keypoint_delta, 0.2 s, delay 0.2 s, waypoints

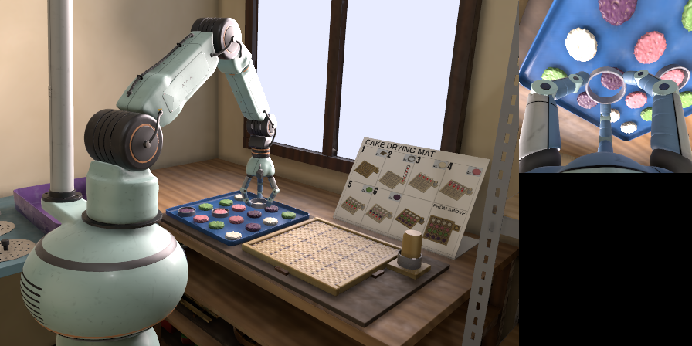R 10 475 1389, -1 100 0, -85 0 52, 54, tips 0 -34 146, 31 18 146, -30 17 146. Base. Camera 1349, 1 26 96, 100 -2 0

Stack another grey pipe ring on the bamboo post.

R572498437486500508509499492t500508498i489493496m511493497 B499500500
